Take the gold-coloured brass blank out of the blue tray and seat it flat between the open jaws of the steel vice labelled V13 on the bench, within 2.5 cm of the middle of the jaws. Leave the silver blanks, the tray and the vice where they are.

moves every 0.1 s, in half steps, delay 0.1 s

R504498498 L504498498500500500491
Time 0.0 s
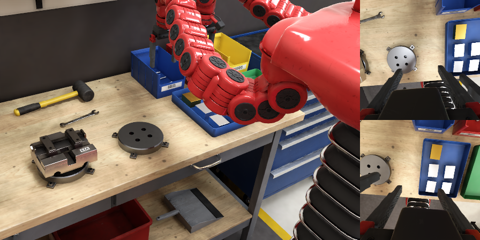C535 R533677604500600500582500557080e580614590 L501677589500600500582500557080e514615542

R511496506500502500500 L505504502501500502500
R520496520500506500500 L510512513
R530498539500510500500 L516530532504500505500
R538498553500514500500 L525546552508502508500
R548500560500516500500 L536562567509502511500e537564545
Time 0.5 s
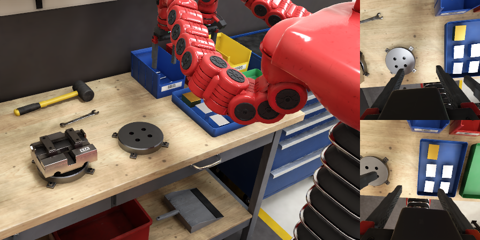C535 R536677608500600500584500554080e582614591 L502680592499600501582500557071e515616543

R554498564500518500500 L544572581512502512500
R562498567500518500500 L553582586514502512500e552576554
R566496572500520500500 L556584589514502512500
R571498574500520500500 L559586590516504513500
R575498572500522500500 L562584587516504513500
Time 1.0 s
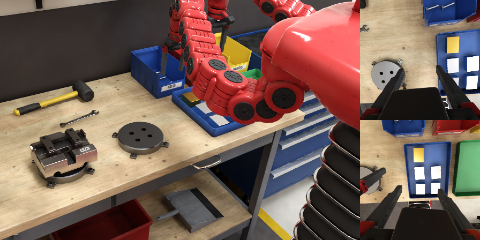C535 R548677622500600500591500542080e592614601 L512697610492599509583502556071e526628555

R578498569500522500500 L565584585518504512500
R579498566500522500500 L570580585517504510500
R579498562500520500500 L572572585519504509500
R578500560500520500500 L573560582519502509500e564556546
R573498553500518500500 L568554571517502508500
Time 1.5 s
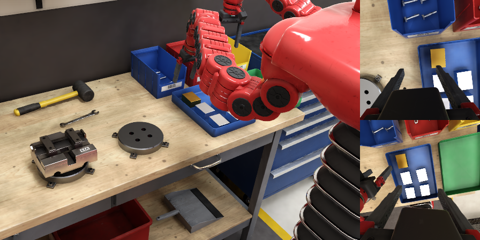C535 R562677635500600499596500530080e602615607 L523712625487598518584502554071e536634563

R569498549502518499500 L560548557516502506500
R563496540502516499500 L543546538
R556498534502514499500 L523538523
R543498523500510500500 L513526510
hold
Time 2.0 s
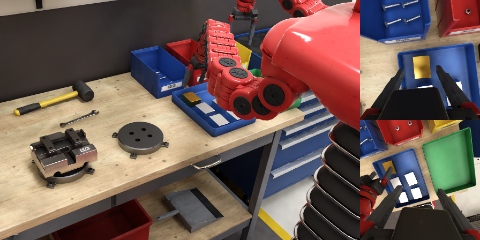C535 R575677644500600500598500518080e612615612 L533722635484596525584500554071e546643569

hold
hold
hold
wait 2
R500496496 L500496496
R501496493 L499494494
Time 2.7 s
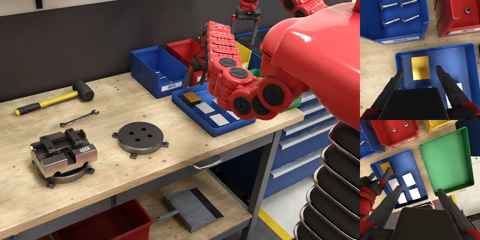C535 R578677645500600500599500517080e614615613 L533723635484595526585500553071e546644569

hold
hold
hold
hold
L502510499
L502526499
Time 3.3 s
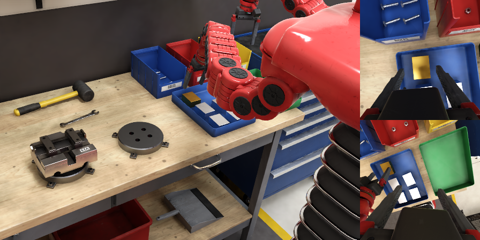C535 R578676645500600500599500517080e614615613 L533723635484595526584500554071e546643569

L504548498
L504564498
L504570498501498502500
L504566498
L499550498
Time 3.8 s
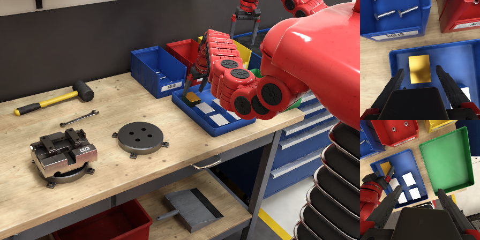C535 R578676645500600500599500517080e614615613 L534735636483595525584500554071e548651571

L499536498
L499520498502500499500
L501508497
hold
L501498497500500500460
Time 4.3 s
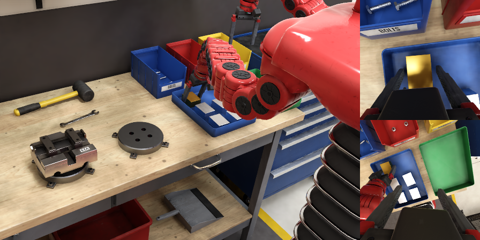C535 R578676645500600500599500517080e614615613 L534741636483595526584500554071e548655572

L501498497500500500460
L501498497500500500460
L500496496500500500460
L501496497502500499460
L501496497502500499490
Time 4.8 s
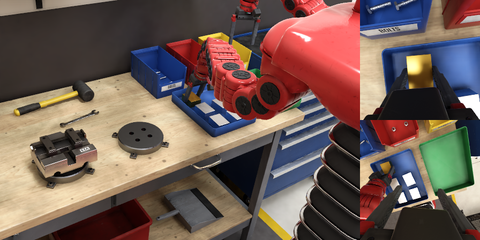C535 R578676645500600500599500517080e614615613 L534741636483595525584500554051e548655572

L501496497502500499490
L501496497500500500490
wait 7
L504494498
hold
hold
L503478497
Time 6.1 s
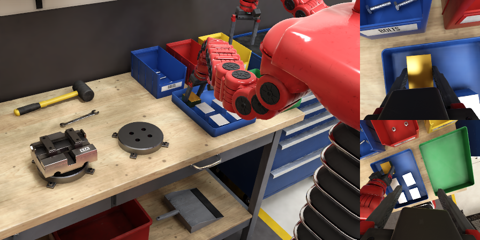C535 R578677645500600500599500517080e614615613 L534741636483595525584500554051e548655572

L501456497
L498420496
R500496496 L496388495503500501500
L478362490
L459354485
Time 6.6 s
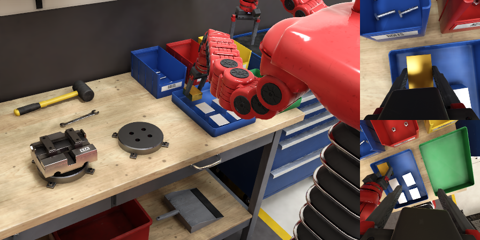C535 R578677645500600500599500517080e614615613 L534730635483595525584500554051e548649571

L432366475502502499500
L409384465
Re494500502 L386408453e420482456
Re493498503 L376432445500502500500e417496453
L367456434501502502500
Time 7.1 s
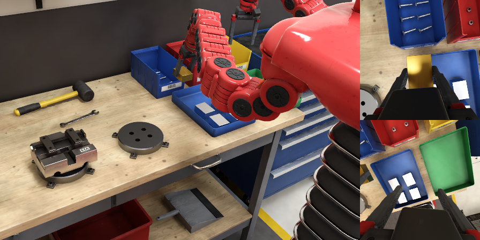C535 R577677645500600500599500517080e614615613 L519707630484595526584500554051e537636564

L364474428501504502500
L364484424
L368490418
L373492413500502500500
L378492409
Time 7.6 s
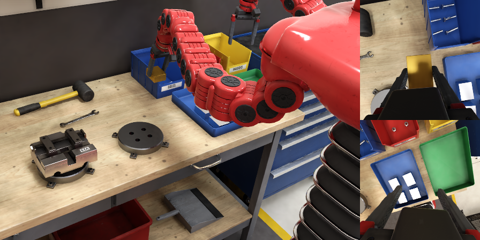C535 R577676645500600500599500517080e614615613 L489703615484595527586500552042e517638549

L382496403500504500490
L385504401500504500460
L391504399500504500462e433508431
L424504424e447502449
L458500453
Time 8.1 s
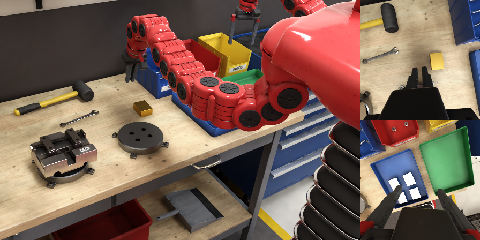C535 R577676645500600500599500517080e614615613 L468703599485595527587500550002e505640538

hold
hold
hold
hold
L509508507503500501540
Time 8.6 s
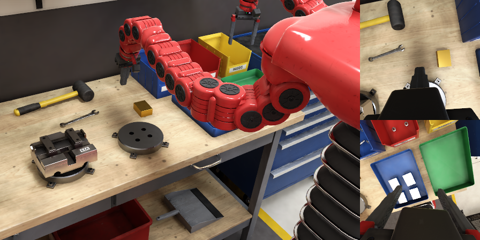C535 R577676645500600500599500517080e614615613 L465704595485595527587500550000e502640534

L521518519503498503540
L542530543507498506540
L563536564510496509540
L579546577515498509540
L584556577515496509531
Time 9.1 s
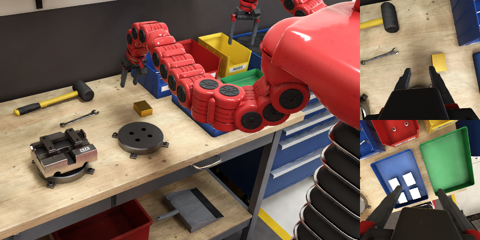C535 R577676645500600500599500517080e614615613 L472710604481593531586500551055e508644537

L574564564514498507500
L558566549511498506500
L538560527508500503500
L523548512505500502500
L511528504
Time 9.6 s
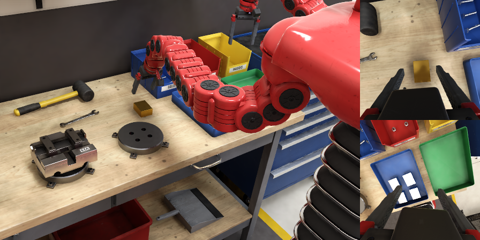C535 R577676645500600500599500517080e614615613 L483721613478590536585500552071e515649541

hold
L503504497
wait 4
L501498497
hold
hold
L501510497
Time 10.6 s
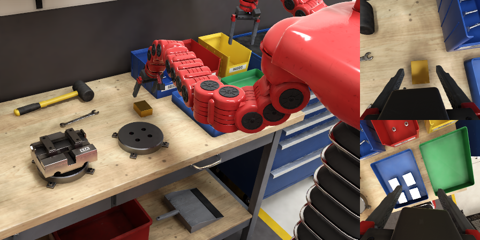C535 R577676645500600500599500517080e614615613 L484724613478590537585500552071e516651541

L501526497
L501548497
L501562497
L501568497
L500564496
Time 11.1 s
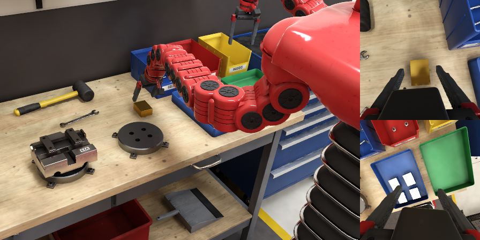C535 R577676645500600500599500517080e614615613 L483732613478590537585500552071e515655543

L504552498
L503540497
hold
L504508498
hold
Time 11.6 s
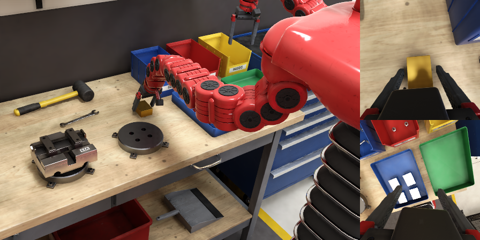C535 R577676645500600500599500517080e614615613 L483742613478590537585500552071e515659544

L501498497500500500460
L501498497500500500460
L501498497500500500460
L501496497500500500460
L502496499502500499490
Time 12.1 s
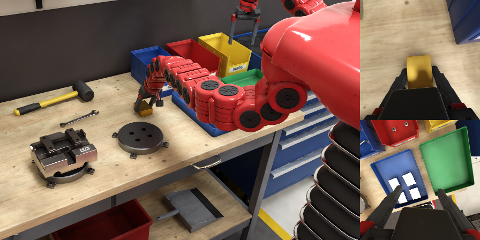C535 R577676645500600500599500517080e614615613 L483742613478590537585500552051e515659544

L502496499502500499490
L502496499502500499490
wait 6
L503494501
hold
hold
L502478499
L502458499
L501424497
L498396496501500502500
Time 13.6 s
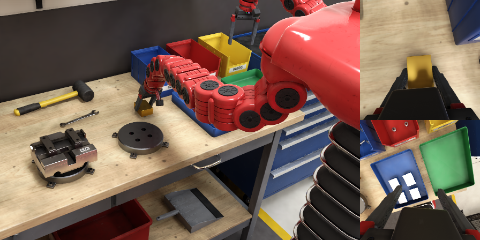C535 R577677645500600500599500517080e614615613 L483740613478590537585499552051e515657544

L489370485
L474360474
L451366458501498502500
L433382446
L419406428503496501500
